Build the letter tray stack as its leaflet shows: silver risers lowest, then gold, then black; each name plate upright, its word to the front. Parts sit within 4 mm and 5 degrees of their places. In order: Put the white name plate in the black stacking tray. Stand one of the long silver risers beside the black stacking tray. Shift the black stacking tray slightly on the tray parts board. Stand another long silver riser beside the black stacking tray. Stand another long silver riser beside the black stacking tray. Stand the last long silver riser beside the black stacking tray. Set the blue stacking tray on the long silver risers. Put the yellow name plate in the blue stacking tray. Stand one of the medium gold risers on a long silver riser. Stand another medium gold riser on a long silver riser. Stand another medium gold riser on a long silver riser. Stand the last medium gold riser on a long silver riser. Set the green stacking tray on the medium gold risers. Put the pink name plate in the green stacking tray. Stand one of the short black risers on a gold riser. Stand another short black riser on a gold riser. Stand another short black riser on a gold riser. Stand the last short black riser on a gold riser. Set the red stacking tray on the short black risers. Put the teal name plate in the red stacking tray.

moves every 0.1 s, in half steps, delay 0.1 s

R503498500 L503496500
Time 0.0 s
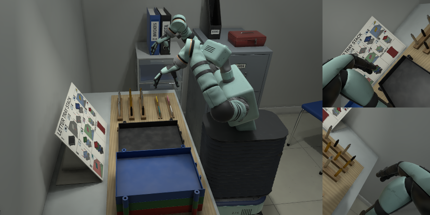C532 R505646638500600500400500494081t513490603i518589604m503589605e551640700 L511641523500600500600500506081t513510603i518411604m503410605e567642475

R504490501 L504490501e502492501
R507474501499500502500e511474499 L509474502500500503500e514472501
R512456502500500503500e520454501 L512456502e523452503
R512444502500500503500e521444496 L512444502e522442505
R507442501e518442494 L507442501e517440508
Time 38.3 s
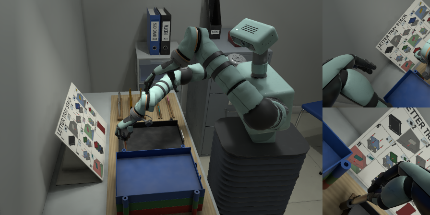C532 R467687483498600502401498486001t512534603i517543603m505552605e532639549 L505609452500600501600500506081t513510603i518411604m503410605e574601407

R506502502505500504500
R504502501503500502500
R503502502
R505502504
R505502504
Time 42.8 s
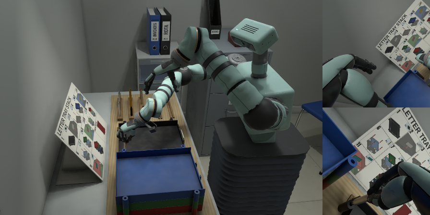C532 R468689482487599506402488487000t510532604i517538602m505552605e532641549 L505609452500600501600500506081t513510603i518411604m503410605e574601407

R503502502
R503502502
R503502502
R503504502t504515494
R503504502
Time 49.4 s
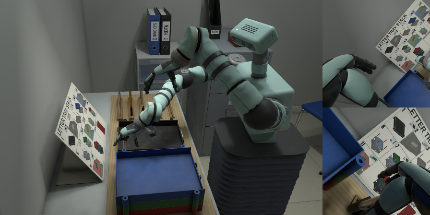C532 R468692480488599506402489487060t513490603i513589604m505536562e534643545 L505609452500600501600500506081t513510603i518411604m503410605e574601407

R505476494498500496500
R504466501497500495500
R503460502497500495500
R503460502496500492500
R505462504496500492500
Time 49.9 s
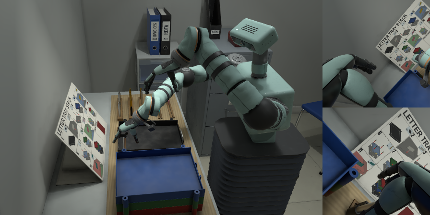C532 R468684478493600503401494487061t513490603i513589604m505536562e535639543 L505609452500600501600500506081t513510603i518411604m503410605e574601407

R505464504497500495500
R502466504497500495500
R502470504497500495500
R503476502498498496500
R503478502500500497500
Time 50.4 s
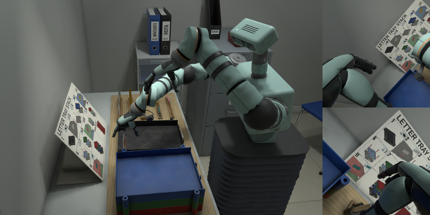C532 R468676478499600500401499487061t513490603i513589604m505536562e535635543 L505609452500600501600500506081t513510603i518411604m503410605e574601407

R503482502500500497500
R502488504498500499500
R503494505
R503496505
R503496505
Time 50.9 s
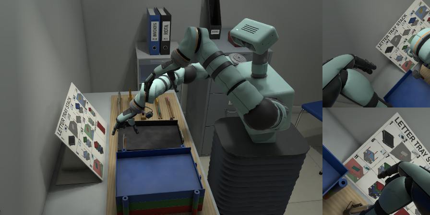C532 R468674478500600500401500487061t513490603i513589604m505536562e536634542 L505609452500600501600500506081t513510603i518411604m503410605e574601407

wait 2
Rm500500502
Ri502501500m499500513
Ri503501500m498515532
Ri504500500m498543539
Rm499548530
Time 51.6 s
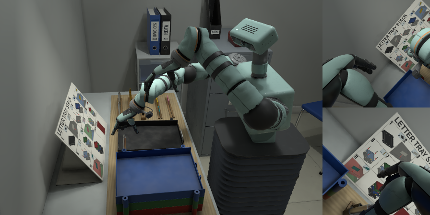C532 R468674478500600500401500487067t513490603i516589604m504548593e536634542 L505609452500600501600500506081t513510603i518411604m503410605e574601407

Ri502500500m500537512
Rm500517501
Rm500509499
Rt500501500i500496501m500499499
R501496511t500507501i500488501m500491500
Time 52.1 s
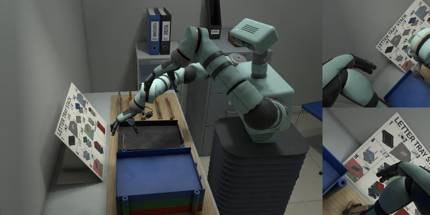C532 R468674478500600500401500487081t513490603i518589604m503587605e536634542 L505609452500600501600500506081t513510603i518411604m503410605e574601407

R498496522t500512501i500484501m500488500
R495496532t500515501i500487501m500487501
R490496541t500513500i500488500m500488500
R485496552500502500500t500512500i500488500m500488500e481496543
R481494562t500513500i500489500m500488500e480494551
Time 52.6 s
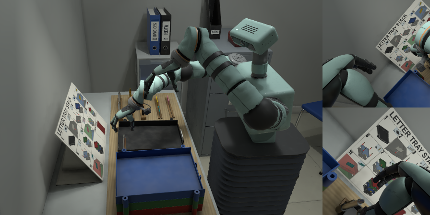C532 R465674487499600500401499487048t513507605i518568605m503568605e531634552 L505609452500600501600500506081t513510603i518411604m503410605e574601407

R478494572t500512500i500495500m500495500
R475496580i500495500m500495500
R475512580498502499500t500502499i500496499m500498499
R475530573t500499500i500498500m500498500
R482552552t500501500i500499500m500499500
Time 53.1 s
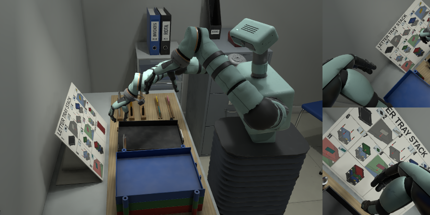C532 R458676505499600499401499488029t513518604i518559605m503560605e527635567 L505609452500600501600500506081t513510603i518411604m503410605e574601407

R489570530t500509498i500495499m500497499
R495580516t500502500i500499500m500499500
R499580507t500506499i500496499m500497499
R500568503t500497501i500502501m500501501e504532485
R502556501
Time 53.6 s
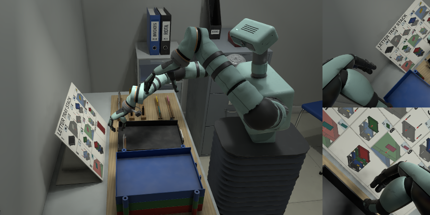C532 R455697511500600500401500488022t513523604i518556605m504558605e526646572 L505609452500600501600500506081t513510603i518411604m503410605e574601407

R503544502
R503536502i500501500
R502524501
R503514502
R503504502
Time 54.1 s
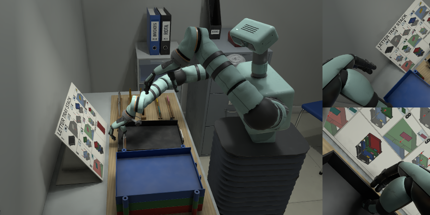C532 R455708511500600500401500488027t513520604i518559605m503559606e527652569 L505609452500600501600500506081t513510603i518411604m503410605e574601407

hold
hold
Rt500502500i500498500m500498500
Rt500505500i500495500m500494500
Ri500495500
Rt500505500i500495500m500494500
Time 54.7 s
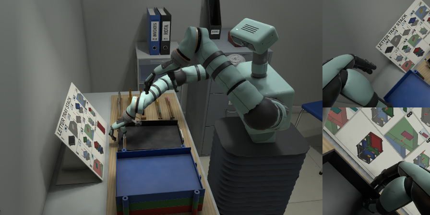C532 R455708511500600500401500488021t513522604i518556605m503556606e527652569 L505609452500600501600500506081t513510603i518411604m503410605e574601407

Rt500504500i500495500m500494500
Rt500504500i500495500m500494500
Rt500504500i500494500m500494500
Rt500504500i500494500m500494500
Rt500504500i500494500m500494500
